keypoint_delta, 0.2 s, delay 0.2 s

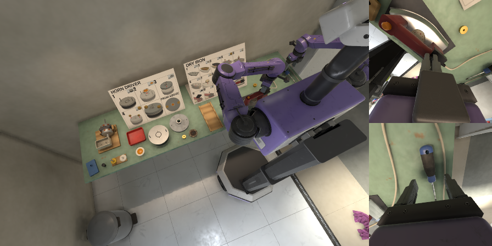R 662 1041 908, 0 100 0, 92 0 40, 68. L 422 979 678, 0 100 0, 54 0 84, 8. Base. Camera 1108, -8 90 43, 100 9 0

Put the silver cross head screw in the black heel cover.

R500500500 L501504500502501486497501515 B500500500
